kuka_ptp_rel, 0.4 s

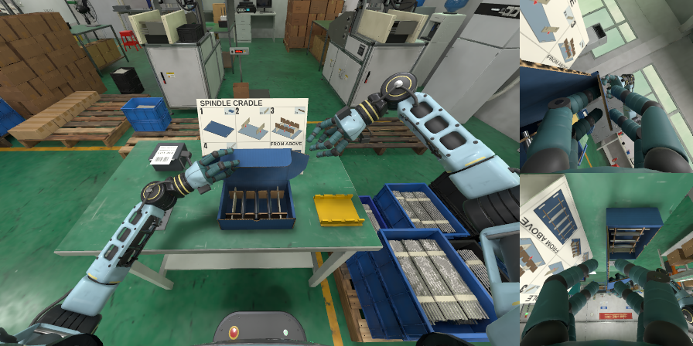R joints 73 47 -56 78 -66 87 29, 545 -170 225, -1 71 -71, -100 -2 0, 21, tips 19 -19 131, 19 19 131, -19 19 131, -19 -19 131. L joints 6 31 -14 110 -56 40 -105, 502 77 212, 43 -88 22, -46 0 89, 10, tips 19 14 131, 19 -13 131, -19 -13 131, -19 11 130. Torso joints 651. Base. Head 0 47. Camera 133 -1 551, 68 0 -73, 0 -100 0

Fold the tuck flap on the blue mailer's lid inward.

R: GRIP(20.8)
L: PTP_REL {A1 4.42, A2 11.73, A3 -6.27, A4 5.67, A5 -3.17, A6 -9.82, A7 23.92}
L: GRIP(0.0)
L: SET_ring({ring_x 0.0, ring_y 2.2, ring_z 1.1})
